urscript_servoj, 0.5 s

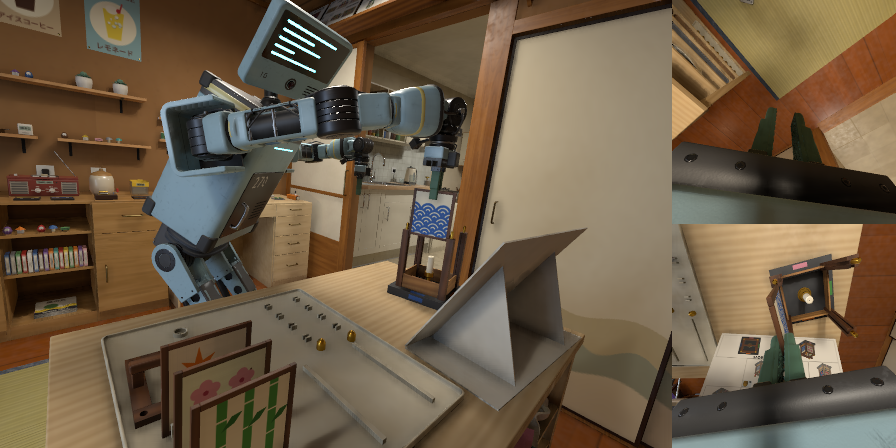R joints 129 14 -91 55 98 -98 68, 634 -128 300, 0 0 -100, 45 89 0, 4. L joints 116 86 -79 121 95 -99 35, 380 434 239, 0 0 -100, -1 100 0, 20. Torso joints 402. Base. Camera 511 -973 360, -15 97 -19, 98 17 9
servoj([2.2520, 0.2508, -1.5897, 0.9636, 1.7175, -1.7167, 1.1902]) # right
rq_move(246) # right
servoj([2.0279, 1.5091, -1.3768, 2.1115, 1.6601, -1.7251, 0.6167]) # left
rq_move(209) # left
set_torso([0.402])
set_base([0.000, 0.000, 0.0000])

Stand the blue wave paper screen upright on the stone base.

servoj([2.1469, 0.2837, -1.5997, 1.0416, 1.6551, -1.6249, 1.2275]) # right
rq_move(255) # right
set_base([0.000, 0.000, -0.0002])
